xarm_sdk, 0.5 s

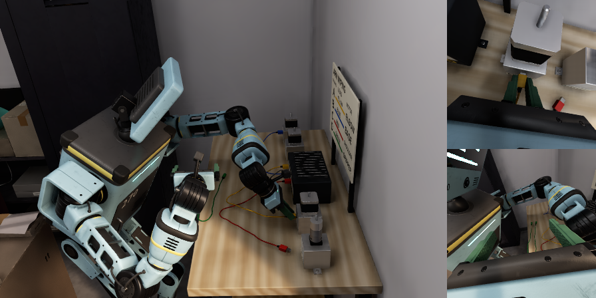R 413 -68 314, -41 89 -19, 91 41 -4, 110. L 657 113 60, 55 21 -81, 34 -94 -1, 17. Base. Camera 950 -966 938, -39 79 -48, 91 40 -8
right.set_servo_cartesian([412.7, -67.6, 313.9, -167.3, -78.8, 102.0])
right.set_gripper_position(850)
left.set_servo_cartesian([657.0, 113.4, 60.5, -179.4, -36.1, 19.8])
left.set_gripper_position(130)
base.move(0.0, 0.0, 0.0)

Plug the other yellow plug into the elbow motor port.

right.set_servo_cartesian([414.8, -67.4, 312.6, -166.4, -78.8, 101.2])
left.set_servo_cartesian([667.9, 118.0, 59.2, -179.6, -38.1, 20.2])
left.set_gripper_position(0)
